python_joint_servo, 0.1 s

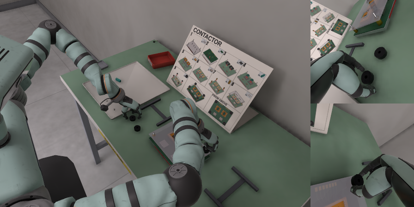R joints 101 41 -90 80 100 -108 147, 624 -149 920, 0 0 -100, 65 -76 -1, 14, tips 13 21 105, 13 58 105, 6 36 62. L joints 102 72 -108 124 58 -44 81, 483 162 874, 0 0 -100, -87 49 0, 26, tips 13 -13 105, 12 -66 106, 5 -37 62. Torso joints 203. Base. Camera 211 -488 1647, 36 61 -70, 86 -51 0
right.servo_j([1.761, 0.709, -1.571, 1.390, 1.744, -1.893, 2.570])
right.gripper.move(0.014)
right.move_thumb(0.013, 0.021, 0.105)
right.move_index(0.013, 0.058, 0.105)
right.move_middle(0.006, 0.036, 0.062)
left.servo_j([1.776, 1.257, -1.882, 2.166, 1.009, -0.766, 1.414])
left.gripper.move(0.026)
left.move_thumb(0.013, -0.013, 0.105)
left.move_index(0.012, -0.066, 0.106)
left.move_middle(0.005, -0.037, 0.062)
torso.move(0.203)
base.move(0.000, 0.000, 0.000)

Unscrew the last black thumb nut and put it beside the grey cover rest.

right.servo_j([1.755, 0.717, -1.565, 1.403, 1.727, -1.880, 2.546])
right.gripper.move(0.000)
right.move_thumb(0.014, 0.033, 0.102)
right.move_index(0.014, 0.047, 0.102)
right.move_middle(0.006, 0.036, 0.060)
left.gripper.move(0.025)
left.move_thumb(0.012, -0.013, 0.105)
left.move_index(0.012, -0.065, 0.106)
left.move_middle(0.005, -0.036, 0.061)
